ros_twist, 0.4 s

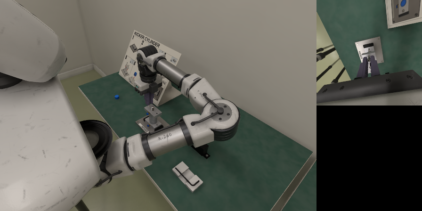R 553 223 133, 0 0 -100, 100 8 0, 9. Base. Camera 231 -327 669, 42 62 -66, 83 -55 1

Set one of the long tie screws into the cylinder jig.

twist: {linear: {x: -0.002, y: 0.000, z: -0.024}, angular: {x: 0.00, y: 0.00, z: 0.00}}
gripper: {position: 0.000}
cmd_vel: {linear: {x: 0.000, y: 0.000}, angular: {z: 0.000}}
